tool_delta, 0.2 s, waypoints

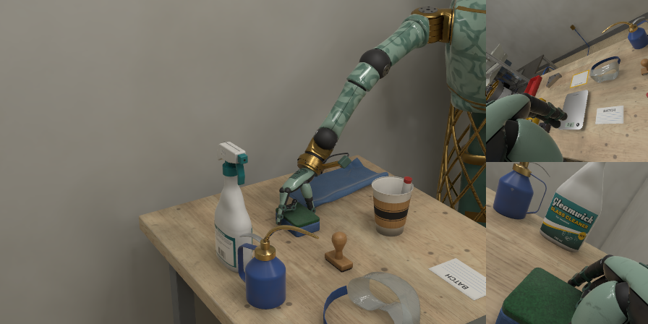R 99 818 1443, 2 92 -38, -89 -16 -43, 54, tips 13 -6 105, 13 84 105, 5 37 62. L 518 441 1480, 0 100 0, 27 0 96, 81, tips 13 10 103, 18 -89 104, 3 -89 105. Camera 1739, -1 42 91, 100 3 0

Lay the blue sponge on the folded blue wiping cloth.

R500501500500500500498t500504500i500495500m500500500 L500500500
